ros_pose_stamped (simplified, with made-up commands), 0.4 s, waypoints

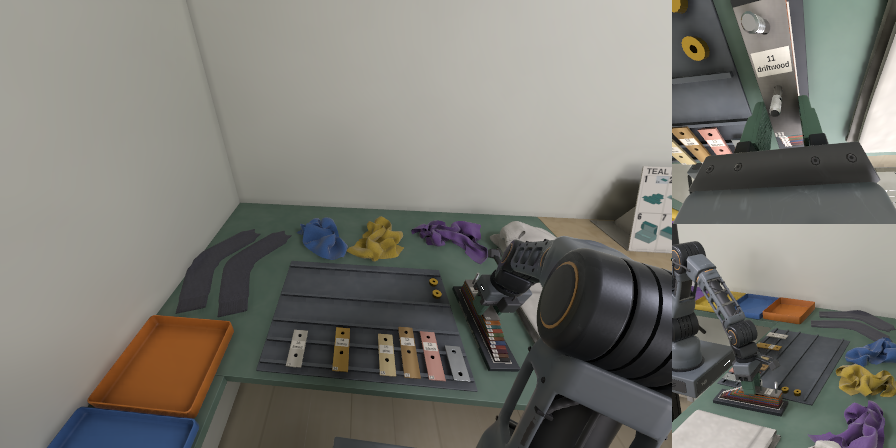R 463 -170 70, 12 1 -99, 9 -100 0, 35. Base. Camera 27 176 628, 80 9 -60, 11 -99 0
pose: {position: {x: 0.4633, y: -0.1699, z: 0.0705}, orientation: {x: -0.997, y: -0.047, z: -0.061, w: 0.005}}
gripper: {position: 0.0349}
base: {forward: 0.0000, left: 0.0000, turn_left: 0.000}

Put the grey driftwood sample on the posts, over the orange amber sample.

pose: {position: {x: 0.4632, y: -0.1699, z: 0.0708}, orientation: {x: -0.997, y: -0.046, z: -0.061, w: 0.005}}
gripper: {position: 0.0499}
